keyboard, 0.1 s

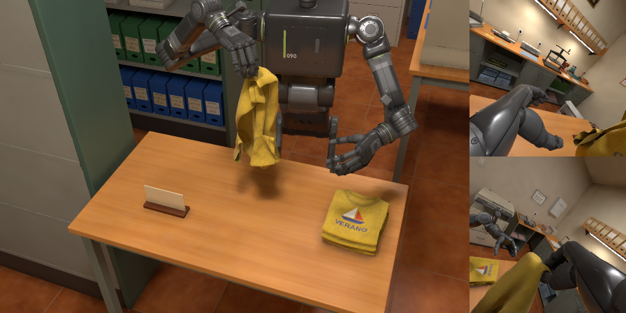R 12 718 1237, 26 91 -33, 54 -42 -73, 1, tips 17 38 125, 21 56 127, 4 52 128, -12 47 122, -28 49 110. L 236 935 1134, -92 34 22, 23 0 97, 83, tips 15 2 125, 21 -96 125, 4 -96 125, -12 -97 122, -27 -97 106. Base. Camera 1260, -3 64 77, 100 5 0

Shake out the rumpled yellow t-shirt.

R> d7 r1 w5 x1 L> a1 r4 e2
